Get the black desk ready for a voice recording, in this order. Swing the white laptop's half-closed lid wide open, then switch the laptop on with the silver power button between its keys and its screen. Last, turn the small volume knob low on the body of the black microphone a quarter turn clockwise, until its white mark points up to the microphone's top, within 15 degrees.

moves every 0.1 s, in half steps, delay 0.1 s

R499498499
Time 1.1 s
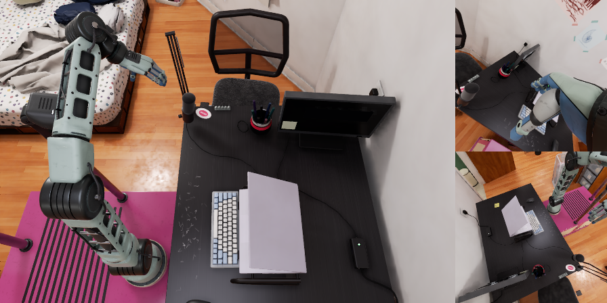C562 R433672410500600500600500499081t513490603i518589604m503590605r489590602l476588586e402666311

R501502493
R508506486500500497500t500501500i500499500m500499500r500499500
R515510476500500494500t500504501i500498501l500499501
R520512467500500492500t500509502i500495501m500497500r500497500l500498501
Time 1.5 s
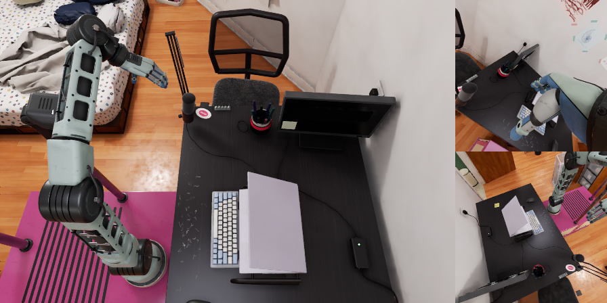C562 R435673408501600500600499499081t513490603i518588605m503589605r489589602l476588586e402665309

R526518455500500489500t500501501i500498501
R531524447501500487500t500501500m500499500r500499500l500501500
R535526442501500487500i500499500m500497500r500498500l500499501
R536526441501500487500t500501500i500499500m500499500r500499500l500501500
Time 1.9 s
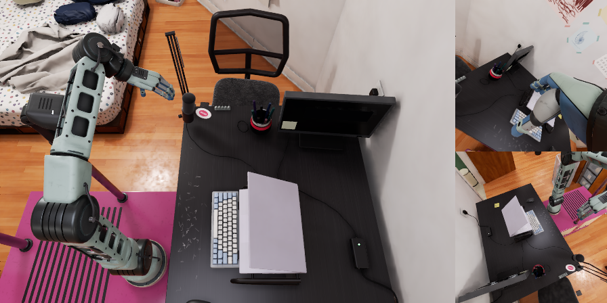C562 R441678398509600500600491499080t513494604i518586605m503587605r490587602l476587586e402664298

R536526441500500486500t500503501r500497500l500497502
R536526441498500487500t500511501i500497501m500497500r500496500l500496502
R537526444500500489500t500503500i500499500m500499500
R538526442501500487500t500510501i500494501m500497500r500496500l500497502
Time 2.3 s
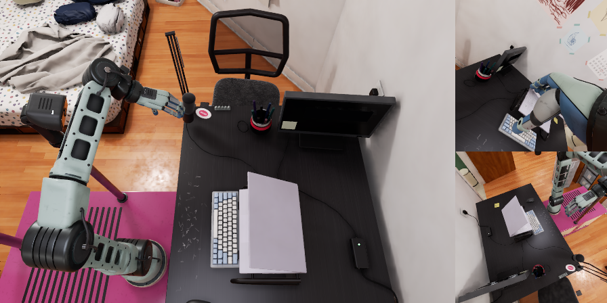C562 R450684385518598500598482499071t513500605i518583606m503584605r490583602l476583588e402664283

R538528442500500486500t500497499i500498499m500496500e502508439
R535528445500500486500t500501500i500501500m500499500r500497500l500498501
R535528445501500487500t500510500i500496501m500496500
R532526445501502487500t500500499i500497499m500496500r500497500l500499500
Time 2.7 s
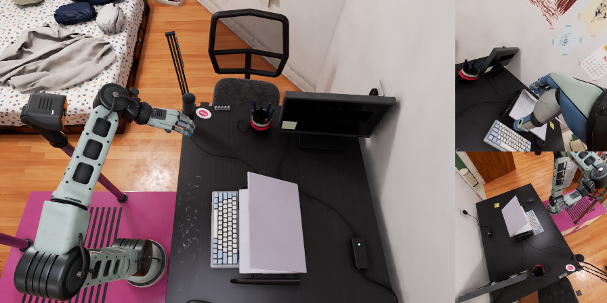C562 R458690372528596500596472499067t513502605i518582606m503582605r490580602l476580590e401666270

R532526445498502487500t500499499i500498499m500495500l500498501
R532526442498500487500t500496499i500500499m500496500r500497500e497516445
R535528440500500486500t500502500i500499500m500499500r500497500l500498501
R535528442501500487500t500509500i500495500m500498500r500496500l501497501
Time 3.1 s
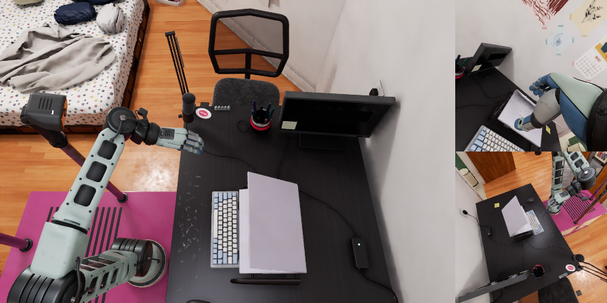C562 R466696360537593499593463499061t513503604i518578605m503576605r490577602l476578591e400669258

R535526445501500487500t500502500i500496500m500497500
R535526445500500486500t500505500r500497500l500498501e490520452
R535526442498500487500t500512499i500494500m500494500l500498500e493520452
R537524444500500489500t500502500i500499500m500499500r500497500l500497500e490520455
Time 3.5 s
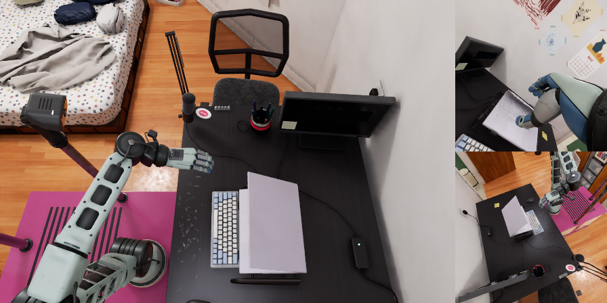C562 R474702347547589499589453499052t513509605i518574605m504574605r490573602l477575592e397673247

R538526445501500487500t500508499i500495500m500497500l500497500e486520459
R537528447500500486500t500495500m500497500r500497500l500496500e483520462
R535528445500500486500l500497500e485520464
R532530445500500486500t500497500i500499500m500499500r500499500l499503499e485520464
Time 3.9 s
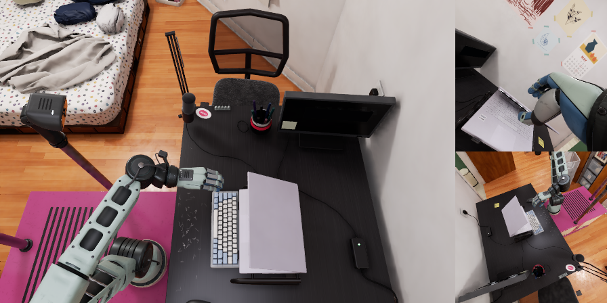C562 R483708335555584499584445499042t513514604i518569605m504570605r490570602l478567594e394678238

R534530444501500487500t500502500i500499500r500497500l499502498e483522465
R534528444501500487500t500508500i500497500m500499500r500496500l499502498e483520468
R532526448500500489500t500503500i500498500e486518474
R527522457498500490500t501510498i500493499m500495499l499500499e491514480
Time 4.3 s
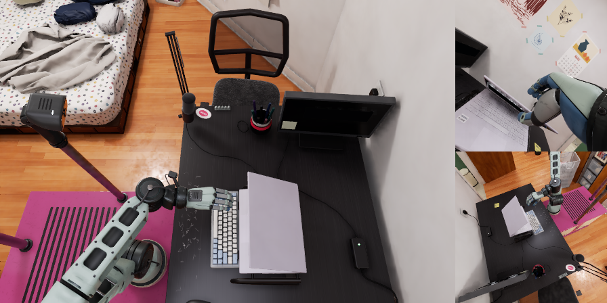C562 R491715322562578499578438499039t513516604i517567605m504569605r490567602l477567592e391682230

R522516468500500492500t500499500i500499500m500499500e495510485
R515512478500500494500t500496500i500499500m500497500e498508490
R510508487t499494501
R503502494500502497500
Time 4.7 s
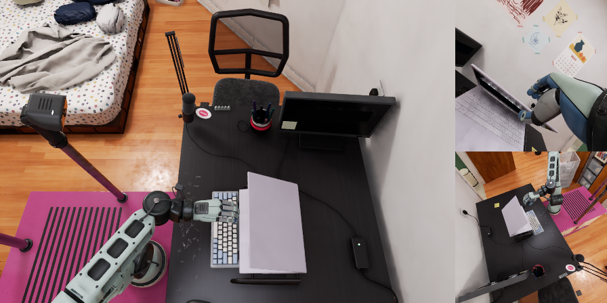C562 R495718316566575499575434499036t513516604i518564605m504566605r490566602l476567592e389685227

hold
R499498501500500500500
hold
Rr500499500l500499500
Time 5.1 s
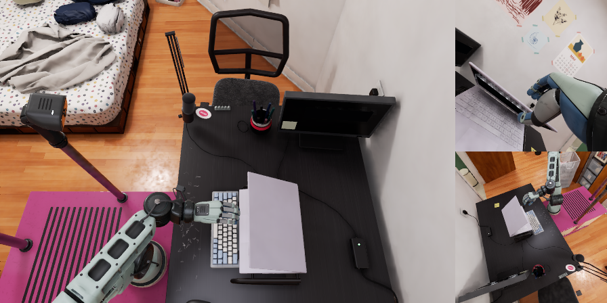C562 R496718315567574499574433499038t512514604i518564605m504564605r490565602l476567592e389685227

R501500501
R506502500t500501500i500499500
R511504500500500497500m500499500
R516506501r500499500
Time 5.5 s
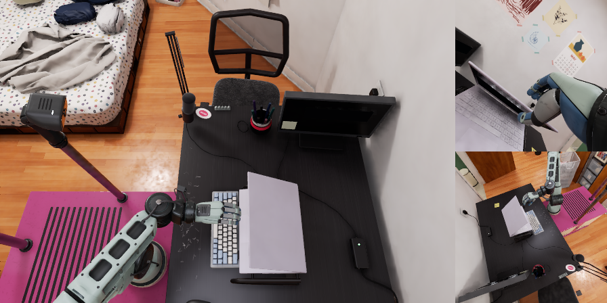C562 R497719315567574499574433499037t512514604i517564605m504564605r490565602l476566592e389685227

R521508501500500497500t500503500i500499500r500498500l500499500
R527510501500500497500t501508499i500496500m500498500l500498500
R528512499498500496500t500503500i500498500m500499500r500498500
R528514499500500494500t501509498i500495499m500497499r500498500l501497500
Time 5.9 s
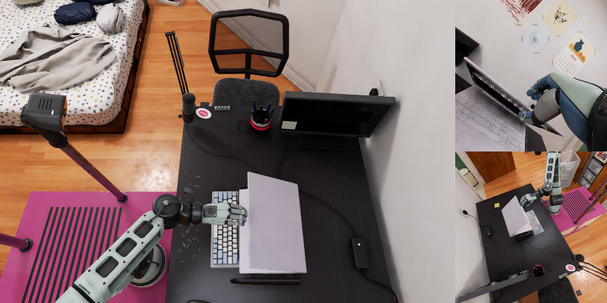C562 R502721315568573499573432499031t513519604i517561605m504563605r490563602l476565592e391683230

R528514499t499500500i500499500m499500500
R528512502500500497500t500498500l500499500e523490513
R526510502498500496500t500498501m500500501r500499500l500499500
R523510502t500504500i500497500m500498500
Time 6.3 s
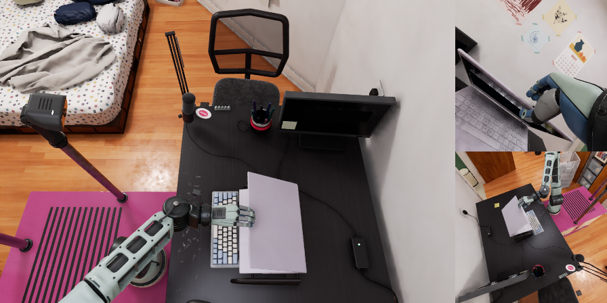C562 R509724314571571499571429499028t513520604i517560605m503562605r490561602l477563592e395680233

R518508501500500497500t500500501i500499500m501500500
R513504501t500498500i500501500m500498500
R506502500501500499500i500502500
R501498501i500501500
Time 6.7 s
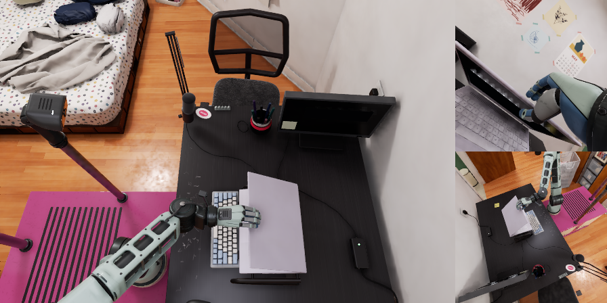C562 R513726314572570499570428499027t513520604i517559605m503561605r490561602l477562592e398678236

hold
R499498501
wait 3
R497498503
hold
hold
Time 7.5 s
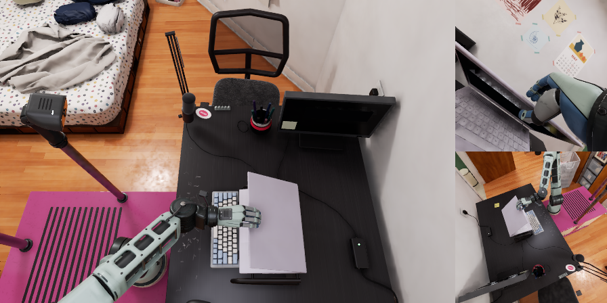C562 R513726314572569499569428499028t513519604i517560605m503560605r490561602l477562592e398678236

R499496501
R501490501
R507486501499500501500
R510482501499500504500
R511480500499500507500
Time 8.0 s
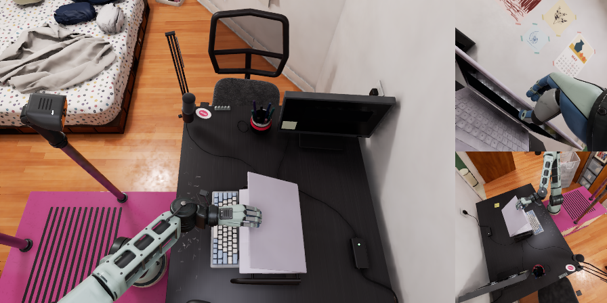C562 R514725314572570499570428499028t513519604i517560605m503560605r490561602l477562592e398678236

R514476500502500510500
R518472501500500511500t499506500
R526468502500500514500t499508500
R528466502499500516500t499510499
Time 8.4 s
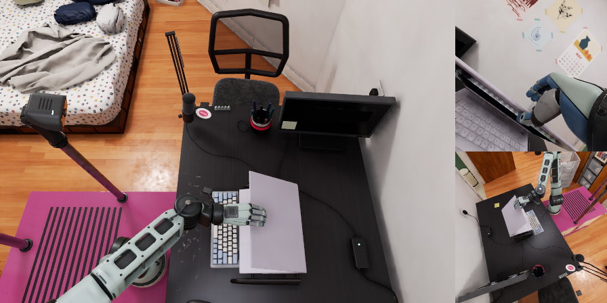C562 R517721314567575499575433499035t513512605i517560605m503560605r490561602l477562592e397677238

R530466501499500516500t500511499
R530468501500500514500t500512499e513492518
R531472499500500514500t500512499e517492516
R528478499500500514500t500511498e517492516
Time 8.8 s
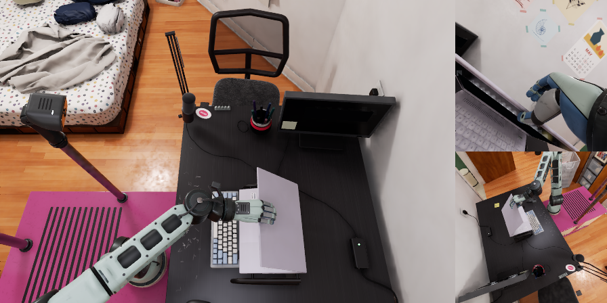C562 R523714314557582499582443499032t513515605i517560605m503560605r490561602l477562592e399675243

R523482499500500511500t500510498
R516486501500500506500t499509498
R508492500500500503500
hold
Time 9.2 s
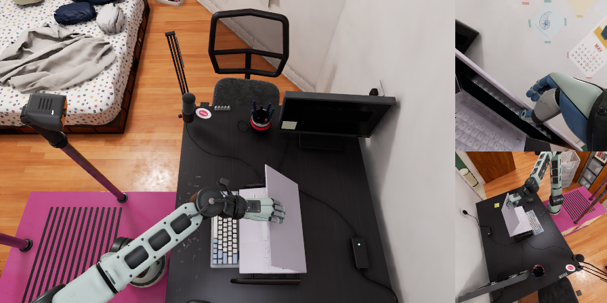C562 R528711314550586499586450499027t513520605i517560605m503560605r490561602l477562592e402674246

hold
R506494500500500503500
R513490501500500506500
R521488501500500508500
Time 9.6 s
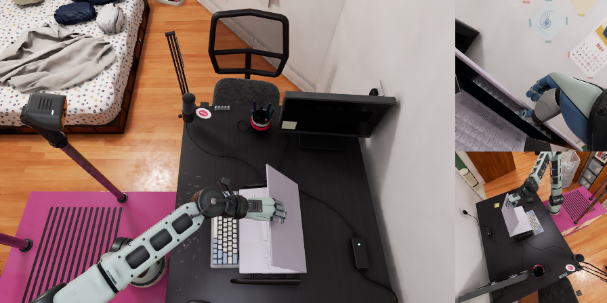C562 R529710314549587500587451499027t513520604i517560605m503560605r490561602l477562592e402674246

R527484501499500513500t499506499
R533482500498500514500
R538480500499500516500e539494523
R542480502501502517500t500505499e545496523
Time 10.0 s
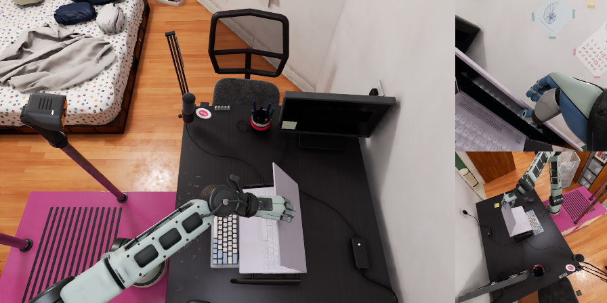C562 R534707314541591499591459499027t512520604i517560605m503560605r490561602l477562592e407672250

R544482500501502517500
R545484501499500516500
R548486501501500517500
R547490500499500518500e561506517
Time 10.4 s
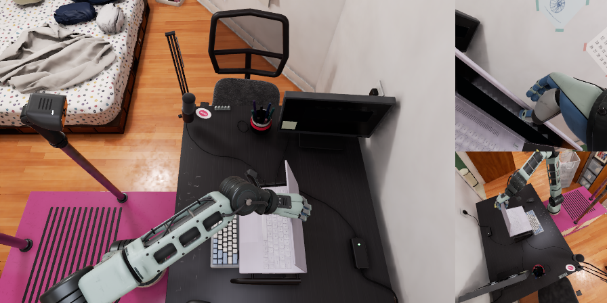C562 R544704314530596499596470498027t512520604i517560605m503560605r490561602l477562592e417671256

R547490500499500518500e570512508
R544494500499500516500t500505499
R541498500499500516500
R538498500500500514500t500504499
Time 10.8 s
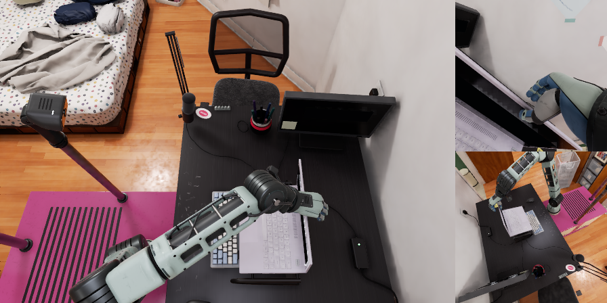C562 R553702314517599500599483498027t512520604i517560605m503560605r490561602l477562592e431673258

R533500500500500511500
R524500498500500508500
R516500498500500506500t501503499
R508498500
